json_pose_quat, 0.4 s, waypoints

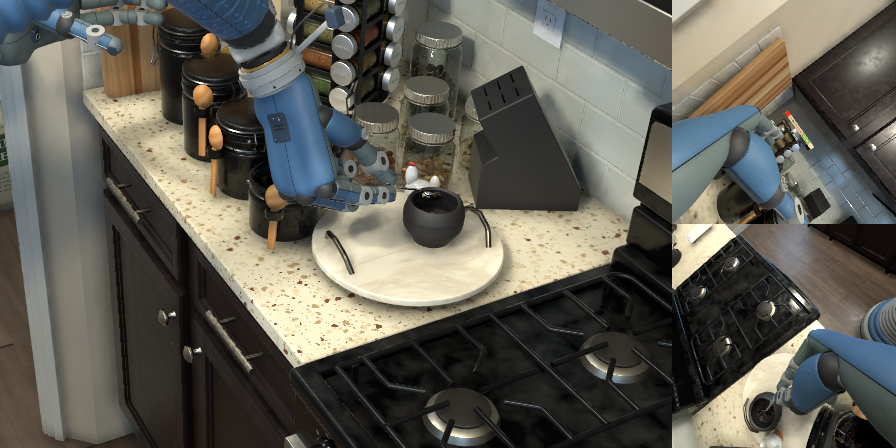R 894 -153 1068, 82 -1 -57, -48 -56 -68, 0, tips 28 63 198, 32 85 200, 11 72 101, -19 69 90. L 703 307 1175, 74 -68 -2, -68 -73 -9, 154, tips 26 17 196, 37 -167 199, 7 -168 200, -22 -169 194. Camera 128 -1282 1891, 44 71 -55, 87 -50 5
{"right": {"position": [0.894, -0.153, 1.068], "rotation": [0.215, -0.782, 0.418, -0.409], "gripper": 0.000, "thumb": [0.028, 0.063, 0.198], "index": [0.032, 0.085, 0.200], "middle": [0.011, 0.072, 0.101], "ring": [-0.019, 0.069, 0.090]}, "left": {"position": [0.703, 0.307, 1.175], "rotation": [0.226, 0.652, -0.288, 0.664], "gripper": 0.154, "thumb": [0.026, 0.017, 0.196], "index": [0.037, -0.167, 0.199], "middle": [0.007, -0.168, 0.200], "ring": [-0.022, -0.169, 0.194]}}

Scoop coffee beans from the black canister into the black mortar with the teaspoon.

{"right": {"position": [0.908, -0.158, 1.085], "rotation": [0.078, -0.893, 0.229, -0.379], "thumb": [0.032, 0.081, 0.192], "index": [0.034, 0.065, 0.193]}, "left": {"position": [0.702, 0.307, 1.175], "rotation": [0.226, 0.651, -0.289, 0.665]}}
